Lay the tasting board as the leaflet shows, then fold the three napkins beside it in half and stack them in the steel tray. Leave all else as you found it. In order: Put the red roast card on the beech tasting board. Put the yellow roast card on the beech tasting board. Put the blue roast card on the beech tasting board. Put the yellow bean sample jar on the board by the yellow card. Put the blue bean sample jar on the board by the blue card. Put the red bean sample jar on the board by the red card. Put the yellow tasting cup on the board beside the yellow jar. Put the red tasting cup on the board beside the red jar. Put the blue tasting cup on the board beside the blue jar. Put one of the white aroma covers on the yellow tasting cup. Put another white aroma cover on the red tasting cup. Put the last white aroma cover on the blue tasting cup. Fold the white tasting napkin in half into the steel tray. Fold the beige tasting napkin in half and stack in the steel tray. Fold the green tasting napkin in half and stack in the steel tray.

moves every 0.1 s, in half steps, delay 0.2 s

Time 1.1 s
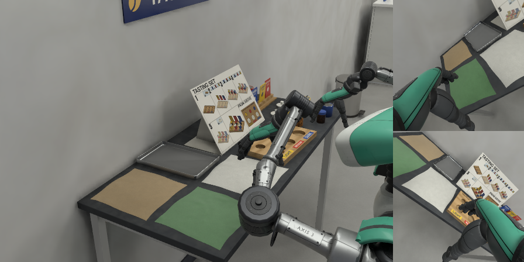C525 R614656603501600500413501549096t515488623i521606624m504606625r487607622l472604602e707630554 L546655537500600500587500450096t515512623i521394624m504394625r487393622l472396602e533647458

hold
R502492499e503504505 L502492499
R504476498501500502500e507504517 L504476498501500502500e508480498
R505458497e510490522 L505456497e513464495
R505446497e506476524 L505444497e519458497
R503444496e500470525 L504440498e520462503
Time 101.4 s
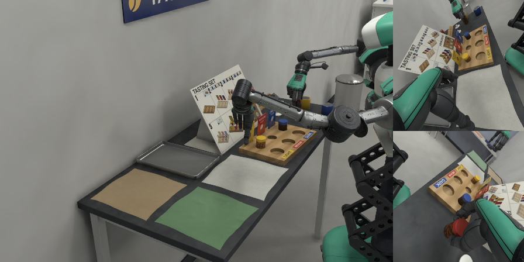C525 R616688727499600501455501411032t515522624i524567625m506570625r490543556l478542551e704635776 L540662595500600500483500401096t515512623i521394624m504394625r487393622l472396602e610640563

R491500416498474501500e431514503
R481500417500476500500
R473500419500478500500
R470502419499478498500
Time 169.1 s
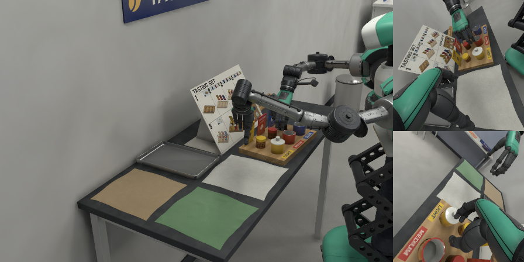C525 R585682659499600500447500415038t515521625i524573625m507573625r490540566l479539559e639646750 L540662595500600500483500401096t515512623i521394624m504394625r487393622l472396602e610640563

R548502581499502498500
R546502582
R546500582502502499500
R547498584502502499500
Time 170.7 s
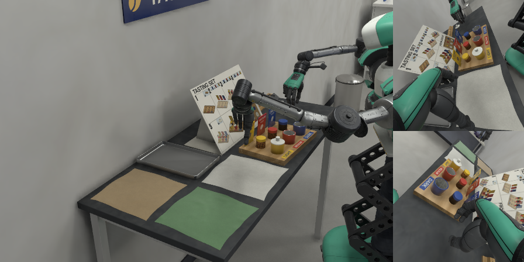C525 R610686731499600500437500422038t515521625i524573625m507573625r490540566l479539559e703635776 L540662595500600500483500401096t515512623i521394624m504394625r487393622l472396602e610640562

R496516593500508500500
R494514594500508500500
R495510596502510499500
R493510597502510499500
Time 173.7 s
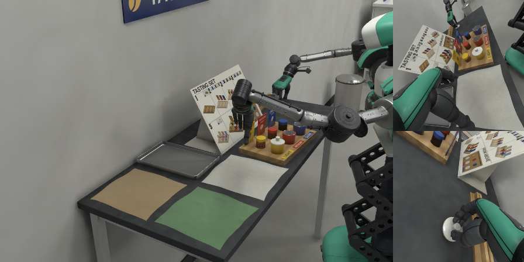C525 R606706782500600500424500435013t515533625i524562625m507560626r490540566l479539559e700638776 L540662595500600500483500401096t515512623i521394624m504394625r487393622l472396602e610640562

Ri500495500
Rt500505499i499499499m500496499
Rt501510498i499498499m499494499r500500498l500501498
Rt501507499i499499499m499496500r500500497
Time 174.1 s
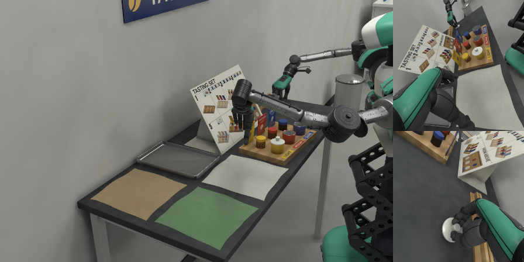C525 R606706782500600500424500435013t515531624i524557626m507559625r490540566l479539559e700638776 L540662595500600500483500401096t515512623i521394624m504394625r487393622l472396602e610640562

Rt501507498i499498499m500497499l501500497
R500498500t501508497i499496498m500496498r500500497l501500498
R502494499t501509497r500500497l501500498
R504484498l500500498
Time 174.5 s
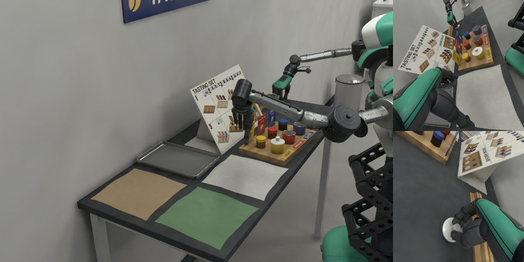C525 R606706782500600500424500435011t515532625i524558626m506557626r490540563l479540557e700638776 L540662595500600500483500401096t515512623i521394624m504394625r487393622l472396602e610640562

R505474497r500500497l500500498
R507464496l500500498
R508458494
R509456486r500501498l500501498
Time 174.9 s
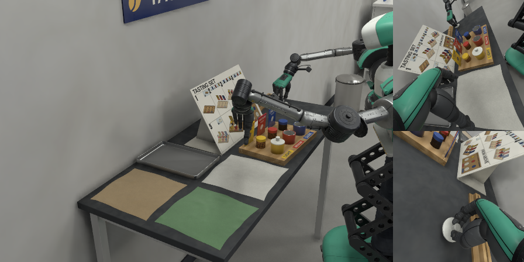C525 R607703782500600500424500435010t515532624i523558625m506557625r490540560l479540554e701637776 L540662595500600500483500401096t515512623i521394624m504394625r487393622l472396602e610640562

R511460474500498500500
R512468455500494500500
R511478433500490500500t500508498r499501499l500501499
R512484416499486498500
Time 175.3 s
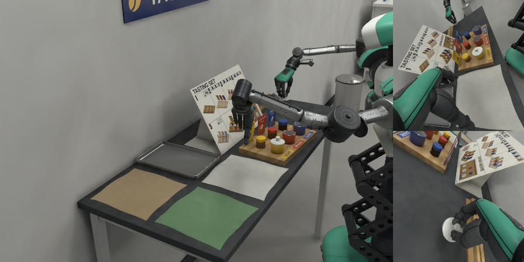C525 R609695779499600501425500434010t515532624i523558625m506557625r491541558l479541552e705634776 L540662595500600500483500401096t515512623i521394624m504394625r487393622l472396602e610640562

R516484412499486498500
R517482414500486500500t500510498m500495498r500501499
R517482414500488500500t500511497i499496499
R514484413498486501500i499495499r500502499
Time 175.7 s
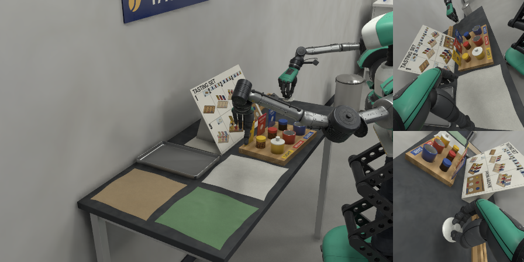C525 R611691763500600501431501428011t515532624i523557625m506557625r490541557l478542551e709632775 L540662595500600500483500401096t515512623i521394624m504394625r487393622l472396602e610640562

R512486412497486499500
R509488411497486499500m499494497
R511492410500488500500
R509492411500488500500
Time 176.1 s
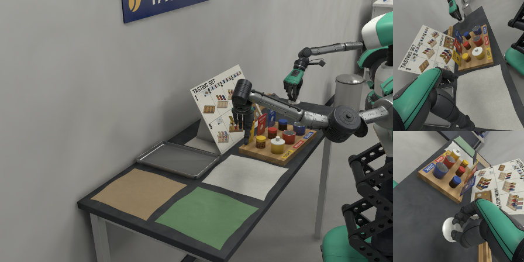C525 R614687745500600501438500422010t515533624i523558625m506558625r490543556l478542551e710631774 L540662595500600500483500401096t515512623i521394624m504394625r487393622l472396602e610640563

R500488411500486500500
R492488413498488501500
R486492415
R481496415
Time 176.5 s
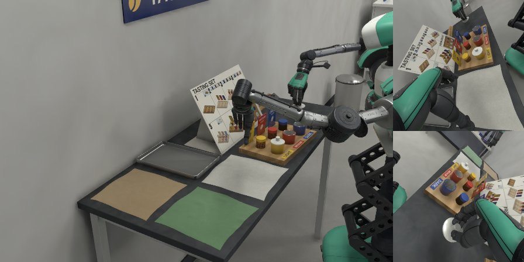C525 R616685726500600501445501416010t515533624i523557625m506557625r490543556l478542551e706633775 L540662595500600500483500401096t515512623i521394624m504394625r487393622l472396602e610640562

R474496414
R469496417500500500500e415536494
R464496417e413532490
R463496418e408528481
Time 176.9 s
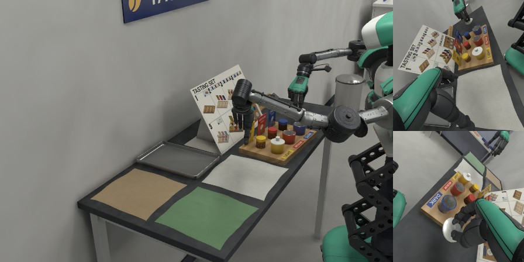C525 R612684708500600501448500415010t515533624i523557625m506557625r490543556l478542551e693640776 L540662595500600500483500401096t515512623i521394624m504394625r487393622l472396602e610640562

R463496418
R461498419
R462498421
R466500425
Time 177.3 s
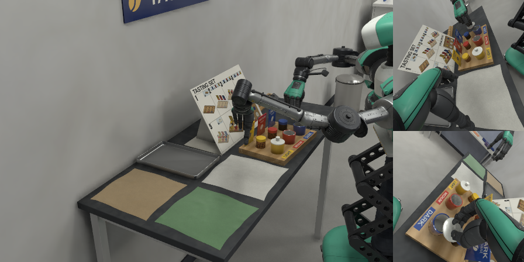C525 R604684691500600501448501415010t515533624i523557625m506557625r490543556l478542551e673646772 L540662595500600500483500401096t515512623i521394624m504394625r487393622l472396602e610640562

R470500432
R475502441
R479500448
R485504460
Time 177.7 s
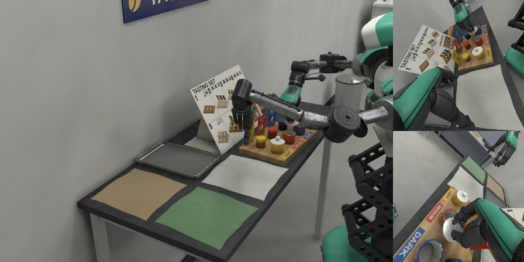C525 R597684675500600501448501415010t515533624i523557625m506557625r490543556l478542551e656651764 L540662595500600500483500401096t515512623i521394624m504394625r487393622l472396602e610640562

R494512476
R497518490e495502496
R498514496
R500508500
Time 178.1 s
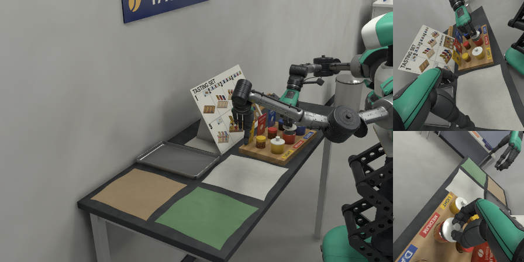C525 R593685667500600501448501415010t514533624i523558626m506557625r490543556l478542551e649653758 L540662595500600500483500401096t515512623i521394624m504394625r487393622l472396602e610640562

hold
hold
hold
R500500500
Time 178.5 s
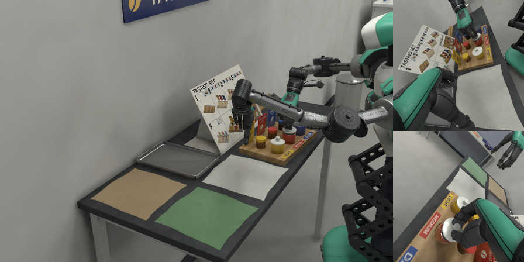C525 R593688666500600501448500415010t514533624i523558626m506557625r490543556l478542551e649653758 L540662595500600500483500401096t515512623i521394624m504394625r487393622l472396602e610640562

R498502501
hold
R501502502
R503504501
R503506501
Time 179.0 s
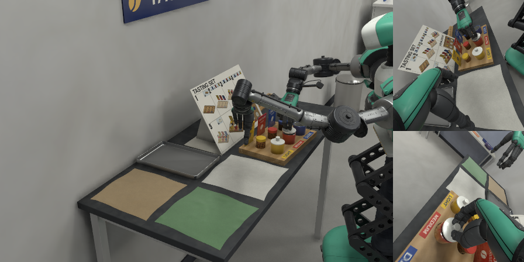C525 R593688667500600501448500415010t514533624i523558626m506557625r490543556l478542551e649653758 L540662595500600500483500401096t515512623i521394624m504394625r487393622l472396602e610640562

R500508500
R500508500
R500508500
R502506499
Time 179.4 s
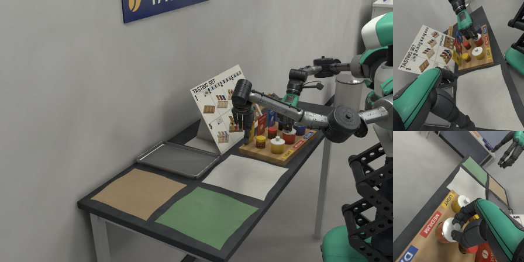C525 R593690667500600501448500415010t514533624i523558626m506557625r490543556l478542551e650654758 L540662595500600500483500401096t515512623i521394624m504394625r487393622l472396602e610640562

R503506501
R503506501
hold
R500498500
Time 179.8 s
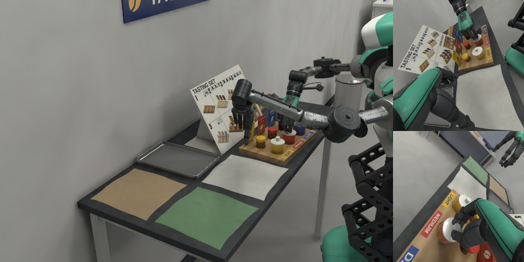C525 R593691667499600500448500415010t514533624i523558626m506557625r490543556l478542551e650654758 L540662595500600500483500401096t515512623i521394624m504394625r487393622l472396602e610640562

hold
hold
hold
Rt499510497i499494497
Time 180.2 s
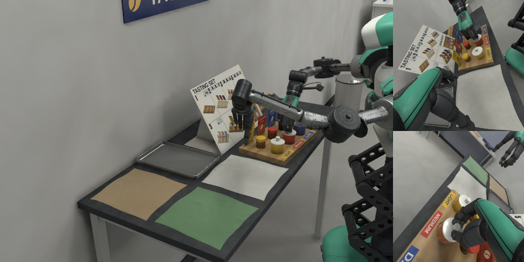C525 R593691667500600500448500415010t514533624i523558626m506557625r490543556l478542551e650654758 L540662595500600500483500401096t515512623i521394624m504394625r487393622l472396602e610640562

hold
Rt500506499i499497499m500497499
R501500502t501501500i500500501m500499500
Rt501499500i500501501m500501500
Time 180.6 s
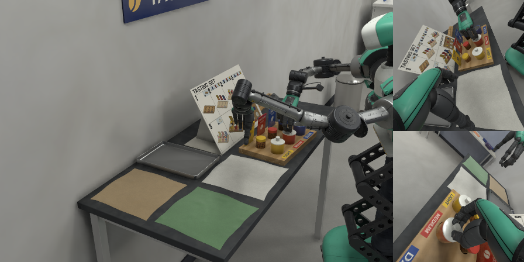C525 R593691667500600501448500415009t513533624i524557625m506557625r490543556l478542551e650654758 L540662595500600500483500401096t515512623i521394624m504394625r487393622l472396602e610640562

Rt501499500i500502500m500502500
Rt500498500i500503500m500502500
Rt500498500i500503500m500503500
Rt500492500i500510500m500509500r500499502l500499502
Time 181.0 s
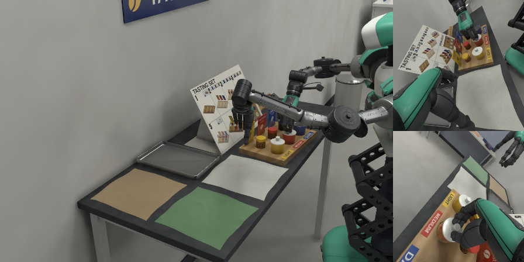C525 R593691667500600501448500415013t514531625i524559626m506559625r490543556l478542551e650654758 L540662595500600500483500401096t515512623i521394624m504394625r487393622l472396602e610640562

Rt501489500i500513500m500513500r500498506l500499503
Rt501492500r500499504l501497504
Rm501507500r500498506l501499505
Rr500499505l500500503
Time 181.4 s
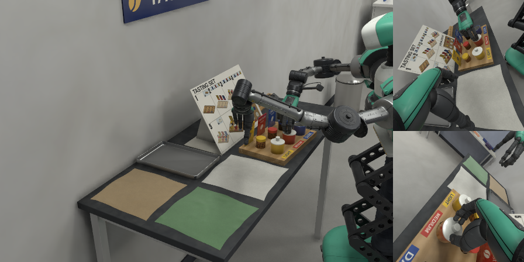C525 R593691667500600501448500415033t515522625i524570626m506569625r490542560l478541553e650654758 L540662595500600500483500401096t515512623i521394624m504394625r487393622l472396602e610640562

Rl500500503
hold
Rr500500501
Rl501500501
hold
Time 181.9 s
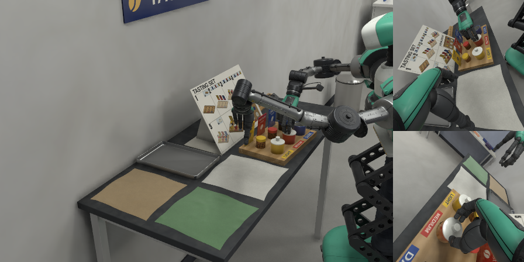C525 R593691667500600501448500415039t515520625i524573626m507574625r490540566l479539559e650654758 L540662595500600500483500401096t515512623i521394624m504394625r487393622l472396602e610640562

hold
R500494500l500500501
R500486500
R499478498
R500472500
R505468509
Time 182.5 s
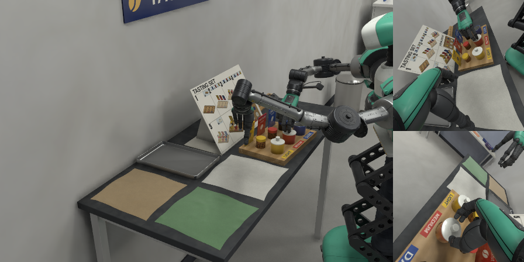C525 R593689667500600501448500415039t515520625i524573626m507574625r490540566l479539560e650654758 L540662595500600500483500401096t515512623i521394624m504394625r487393622l472396602e610640562

R511472521
R520482541
R526494561500502500500
R534500575
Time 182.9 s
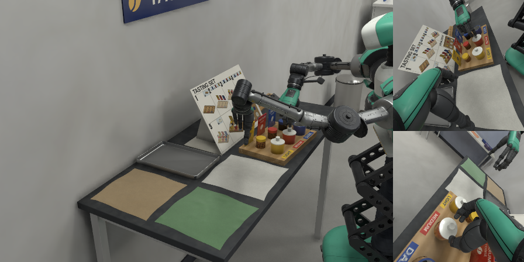C525 R594683670499600501448500415039t515520625i524574626m507574625r490540566l479539560e651652760 L540662595500600500483500401096t515512623i521394624m504394625r487393622l472396602e610640562

R536502580500502500500
R537502582
R537500582499502498500
R537500582501504497500
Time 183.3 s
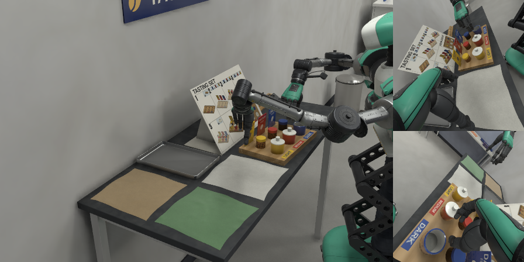C525 R601683685499600500446500416039t515520625i524574626m507574625r490540566l479539560e665649769 L540662595500600500483500401096t515512623i521394624m504394625r487393622l472396602e610640563

R537504585
R532500585500502500500
R527496583500504500500
R520496584502508499500
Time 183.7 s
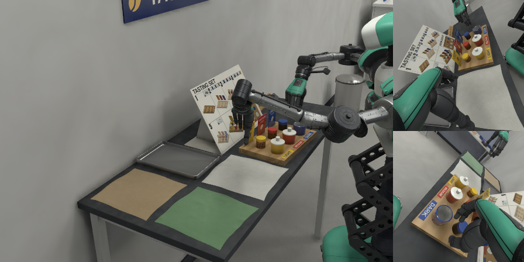C525 R609684703499600501445500417039t515520625i524574626m507574625r490540566l479539560e684644775 L540662595500600500483500401096t515512623i521394624m504394625r487393622l472396602e610640562

R511498587501512497500
R500500589499518498500
R492502586500522500500
R482506585500526500500
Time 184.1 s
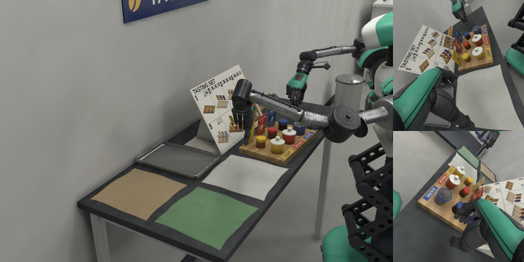C525 R612683721500600500439500421039t515520625i524574626m507574625r490540566l479539560e700636776 L540662595500600500483500401096t515512623i521394624m504394625r487393622l472396602e610640562

R472508583502526499500
R467508586502526499500
R467506590500526500500
R470504589500528500500
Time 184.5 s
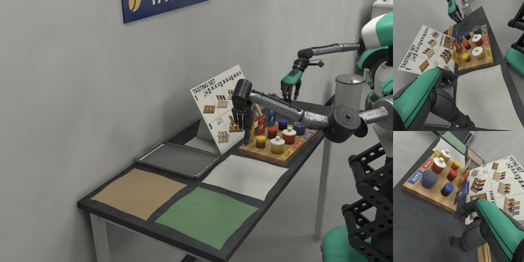C525 R608684738500600500426500433039t515520625i524574626m507574625r490540566l479539560e706633775 L540662595500600500483500401096t515512623i521394624m504394625r487393622l472396602e610640562

R472504583503528501500
R470504580503526501500
R465506578500526500500
R458508575500526500500
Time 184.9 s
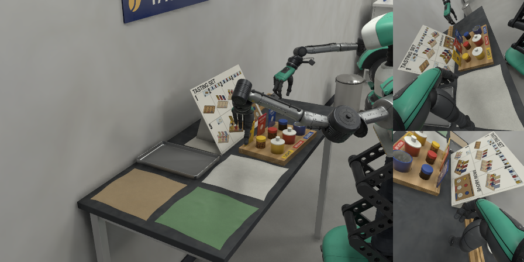C525 R601686757500600501414500449039t515520625i524574626m507574625r490540566l479539560e705633775 L540662595500600500483500401096t515512623i521394624m504394625r487393622l472396602e610640562

R454510570501528502500
R451512565503528501500
R446512561503528501500
R435510557503528501500e444524498
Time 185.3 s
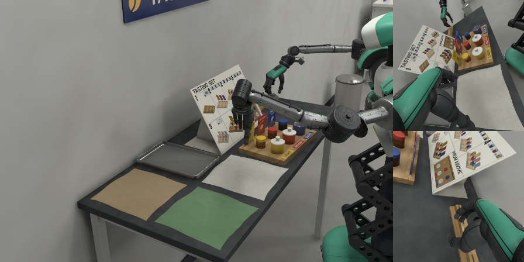C525 R593688772500600500406500466039t515520625i524574626m507574625r490540566l479539560e699637776 L540662595500600500483500401096t515512623i521394624m504394625r487393622l472396602e610640562

R426510553501530502500
R423512546501530502500
R424516541502530499500
R422512542503530501500
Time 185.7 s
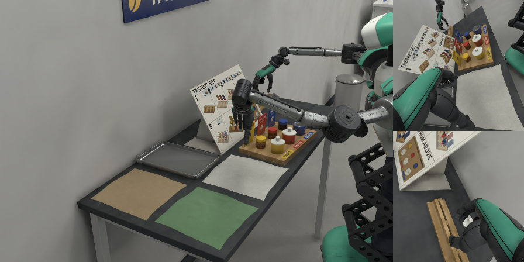C525 R579690784500600500401500487039t515520625i524574626m507574625r490540566l479539560e687642776 L540662595500600500483500401096t515512623i521394624m504394625r487393622l472396602e610640562

R423510543503528501500
R434514542501526502500
R445520537503524501500
R463532524504516503500
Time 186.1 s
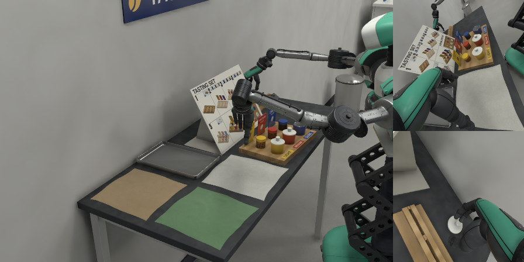C525 R564693794501600500400501507039t515520625i524574626m507574625r490540566l479539560e670647771 L540662595500600500483500401096t515512623i521394624m504394625r487393622l472396602e610640562

R479540511
R494542506
R497534504
R500526500
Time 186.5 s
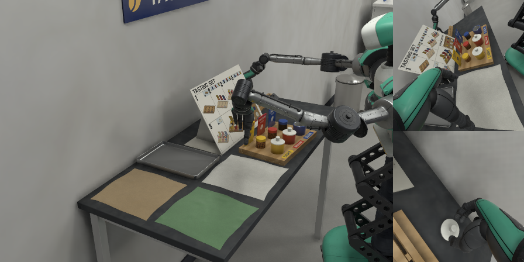C525 R557701798501600500401501516039t515520625i524574626m507574625r490540566l479539560e660650766 L540662595500600500483500401096t515512623i521394624m504394625r487393622l472396602e610640562

R500516500
R500508500
hold
hold
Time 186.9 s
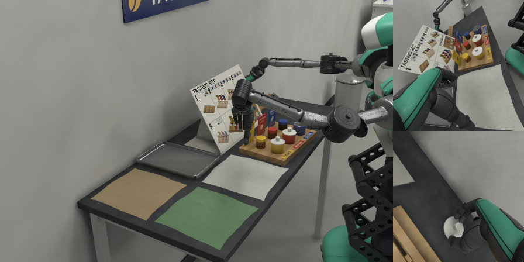C525 R557706799500600501401500516039t515520625i524574626m507574625r490540566l479539560e659652765 L540662595500600500483500401096t515512623i521394624m504394625r487393622l472396602e610640562

hold
R498496501t500506500i500493500m500495500
R495494503
R495494503i500493500m500495500
Rt500505500i500493500m500495500
Rt500504500i500493500m500495500
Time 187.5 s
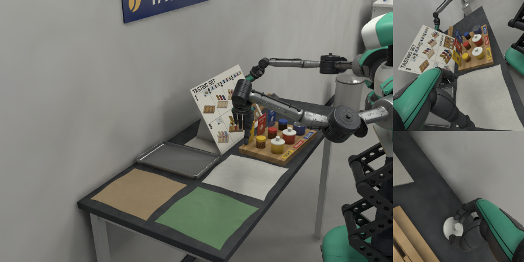C525 R556706799500600501401500516030t515524625i524569626m507570625r490540566l479539560e659652765 L540662595500600500483500401096t515512623i521394624m504394625r487393622l472396602e610640562

Rt500505500i500493499m500495500
Rt500505500i500493499m500495500
Rt500505500i500494500m500495500
Rt499500500m500495500
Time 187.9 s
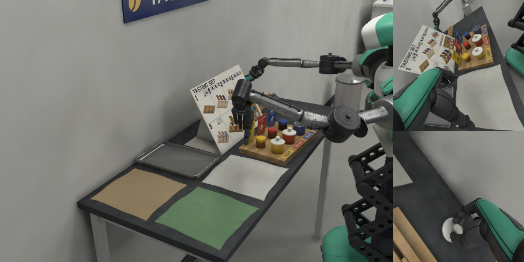C525 R556705799500600501401500516018t515529625i524560626m507564625r490540566l479539560e658652765 L540662595500600500483500401096t515512623i521394624m504394625r487393622l472396602e610640562

Ri500501500m500495500
Rt500500499m500495500
Rt501507499i499496499m500499500
Rt501512497i499493498m500498498r500500498l500500498
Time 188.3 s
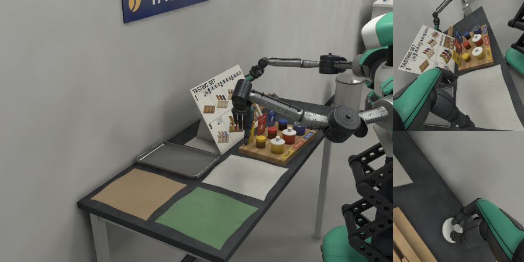C525 R556705799500600501401500516013t515530625i524557626m507559625r490540566l479539560e658652765 L540662595500600500483500401096t515512623i521394624m504394625r487393622l472396602e610640562

Rt501510498r500500497l501500497
Rt501510497
Rm499496498r500500497l501501497
Rr500500497
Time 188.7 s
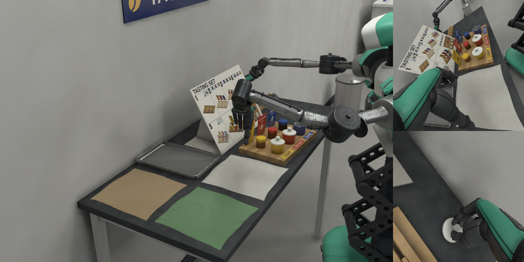C525 R556705799500600501401500516011t515532625i524556626m507559625r490540564l479539558e658652765 L540662595500600500483500401096t515512623i521394624m504394625r487393622l472396602e610640562

Rl500500498
Ri498494498r500500497l500500498
Rt501510497l500500498
Rr500501497l500501498
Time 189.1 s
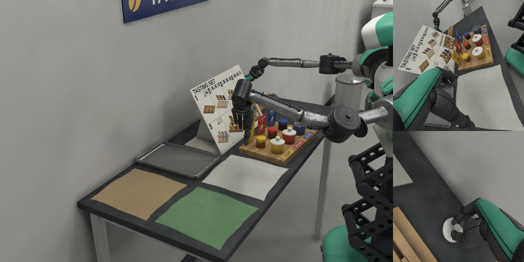C525 R556705799500600501401500516010t515532624i524556626m506559625r490540561l479540555e658652765 L540662595500600500483500401096t515512623i521394624m504394625r487393622l472396602e610640562

R500494500l500501498
R500486500i499493498e499488503
R502476499r500501498l500501498
R502468499
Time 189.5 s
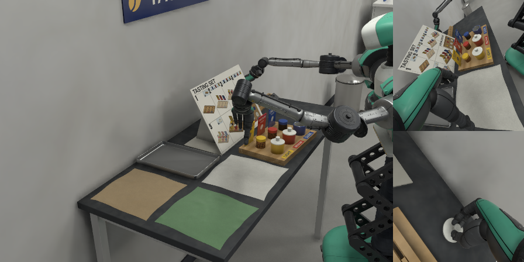C525 R556705799500600501401500516010t515533624i524556626m506559625r490541558l479541552e658652765 L540662595500600500483500401096t515512623i521394624m504394625r487393622l472396602e610640562

R502462499
R505456497t502510498r499502499
R515458490500494500500
R528464480500486500500
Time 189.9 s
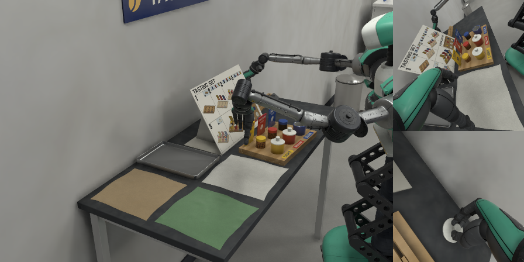C525 R556698799500600501401500516010t514533624i524555626m506559625r490542556l478542551e659649766 L540662595500600500483500401096t515512623i521394624m504394625r487393622l472396602e610640562

R546476468499478498500
R560484456499472498500t502512497m500495498
R570490449497470499500i498493497
R575492446498468501500
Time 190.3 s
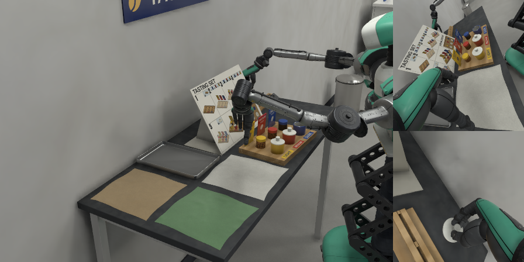C525 R563692794500600501400500505010t515533625i524555626m506559625r490543555l478542551e666647770 L540662595500600500483500401096t515512623i521394624m504394625r487393622l472396602e610640563

R577492445500466500500i498492497
R574492444499466498500
R574492444497466499500
R574494444497466499500
